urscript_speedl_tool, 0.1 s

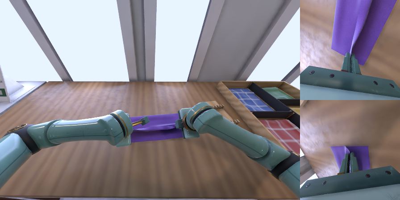R 144 420 281, -6 88 46, 11 47 -88, 5. L -105 420 252, -6 88 47, 12 47 -87, 4. Base. Head 0 42. Camera 449, 0 67 74, 100 0 0

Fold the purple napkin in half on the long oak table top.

speedl(in_tool([0.000, 0.000, 0.000, 0.00, 0.00, 0.00]), a=5) # right
rq_move(186) # right
speedl(in_tool([0.000, 0.000, 0.000, 0.00, 0.00, 0.00]), a=5) # left
rq_move(185) # left
set_base([0.000, 0.000, 0.00])
set_head([0.00, 0.00])
